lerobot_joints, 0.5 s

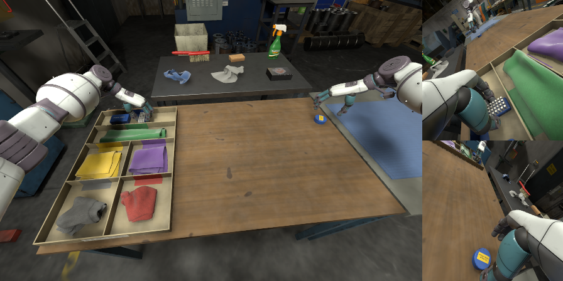R joints 96 65 -78 54 122 -65 -79, 775 -660 891, 7 -5 -100, 58 82 0, 86, tips 21 5 153, 29 111 155, 6 111 155. L joints 93 33 -67 44 107 -80 -87, 876 298 827, 0 0 -100, 0 100 0, 30, tips 22 -33 154, 30 -84 155, 6 -84 154. Torso joints 455. Base. Head -6 50. Camera 205 -8 1408, 63 -6 -77, -10 -100 0
{"right_j1.pos": 96.0, "right_j2.pos": 64.9, "right_j3.pos": -77.5, "right_j4.pos": 53.6, "right_j5.pos": 122.2, "right_j6.pos": -64.9, "right_j7.pos": -79.2, "right_grip.pos": 72, "right_thumb_x.pos": 21.2, "right_thumb_y.pos": 5.2, "right_thumb_z.pos": 153.3, "right_index_x.pos": 29.4, "right_index_y.pos": 111.1, "right_index_z.pos": 154.6, "right_middle_x.pos": 5.5, "right_middle_y.pos": 111.3, "right_middle_z.pos": 154.7, "left_j1.pos": 93.2, "left_j2.pos": 33.3, "left_j3.pos": -67.4, "left_j4.pos": 44.5, "left_j5.pos": 107.2, "left_j6.pos": -79.5, "left_j7.pos": -86.8, "left_grip.pos": 25, "left_thumb_x.pos": 21.6, "left_thumb_y.pos": -33.3, "left_thumb_z.pos": 153.7, "left_index_x.pos": 30.0, "left_index_y.pos": -83.6, "left_index_z.pos": 154.7, "left_middle_x.pos": 5.6, "left_middle_y.pos": -84.2, "left_middle_z.pos": 153.9, "t1.pos": 455.5, "forward.pos": 0.0, "left.pos": 0.0, "turn_left.pos": 0.0, "pan.pos": -5.7, "tilt.pos": 50.5}

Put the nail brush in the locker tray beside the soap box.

{"right_j1.pos": 96.0, "right_j2.pos": 64.9, "right_j3.pos": -77.5, "right_j4.pos": 53.5, "right_j5.pos": 122.2, "right_j6.pos": -64.9, "right_j7.pos": -79.2, "right_grip.pos": 72, "right_thumb_x.pos": 21.3, "right_thumb_y.pos": 4.8, "right_thumb_z.pos": 153.2, "right_index_x.pos": 29.3, "right_index_y.pos": 111.3, "right_index_z.pos": 154.6, "right_middle_x.pos": 5.5, "right_middle_y.pos": 111.5, "right_middle_z.pos": 154.7, "left_j1.pos": 93.2, "left_j2.pos": 32.5, "left_j3.pos": -67.3, "left_j4.pos": 42.9, "left_j5.pos": 107.1, "left_j6.pos": -79.6, "left_j7.pos": -87.7, "left_grip.pos": 13, "left_thumb_x.pos": 22.2, "left_thumb_y.pos": -40.3, "left_thumb_z.pos": 152.4, "left_index_x.pos": 29.8, "left_index_y.pos": -78.9, "left_index_z.pos": 153.6, "left_middle_x.pos": 5.7, "left_middle_y.pos": -83.1, "left_middle_z.pos": 153.7, "t1.pos": 455.5, "forward.pos": 0.0, "left.pos": 0.0, "turn_left.pos": 0.0, "pan.pos": -5.7, "tilt.pos": 50.4}
